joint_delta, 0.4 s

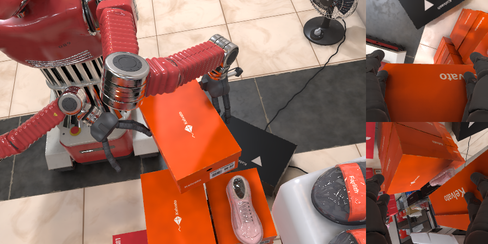R joints 78 6 -86 122 11 -80 -15, 451 197 450, 45 59 -67, -56 77 31, 126, tips 18 -74 147, 18 74 144, -18 72 147, -18 -74 147. L joints 139 -1 111 134 -90 -73 68, 348 470 470, 5 -15 -99, 95 31 0, 126, tips 18 74 147, 18 -73 147, -18 -75 146, -18 73 147. Torso joints 6. Camera 1010 385 1432, -54 -1 -84, 13 99 -10

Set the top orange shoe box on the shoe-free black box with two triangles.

R500451456440532585442500t500500500i500523491m500538475r500500500 L460653507546562481397500t500500500i500500500m500508502r500503498
